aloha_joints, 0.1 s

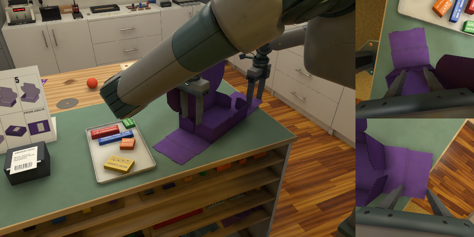R joints 48 42 -77 93 -120 73 -143, 567 -254 21, -1 6 -100, 24 -97 -6, 82. L joints 47 29 -72 104 -128 92 -9, 538 118 84, 0 0 -100, 97 23 0, 59. Torso joints 932. Base. Camera -184 626 662, 71 -44 -55, -54 -84 -3
[0.828, 0.509, -1.262, 1.809, -2.227, 1.614, -0.157, 0.46, 0.841, 0.733, -1.350, 1.625, -2.091, 1.277, -2.489, 0.64, 0.932, 0.000, 0.000, 0.000]

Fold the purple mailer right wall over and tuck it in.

[0.819, 0.507, -1.267, 1.790, -2.226, 1.600, -0.171, 0.47, 0.851, 0.736, -1.340, 1.651, -2.075, 1.292, -2.483, 0.62, 0.932, 0.000, 0.000, 0.000]
